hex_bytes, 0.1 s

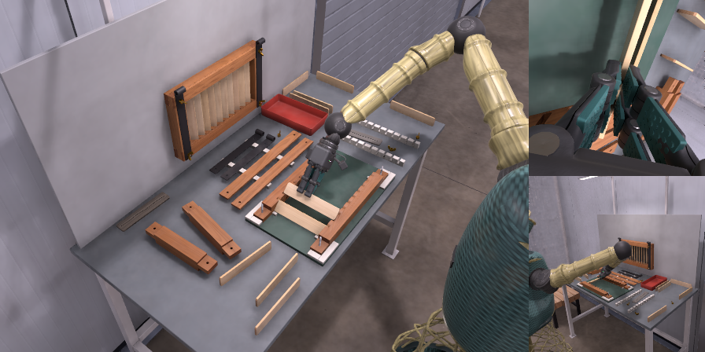R 133 1062 1050, -43 71 -55, -44 -70 -56, 5. Base. Camera 1127, 0 69 72, 100 0 0

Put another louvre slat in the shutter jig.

80080485B800800800FFF800800800
